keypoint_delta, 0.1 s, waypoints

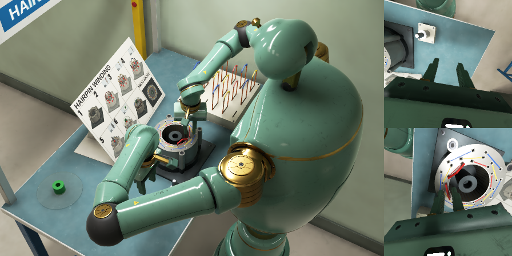R 13 1190 1058, 0 100 1, -100 0 -2, 18. L -116 1113 770, 1 100 0, -49 0 -87, 44. Base. Camera 1334, 1 74 67, 100 -2 0

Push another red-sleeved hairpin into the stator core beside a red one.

R500499500500500500500500500 L501499500498500500498500500 B500500500
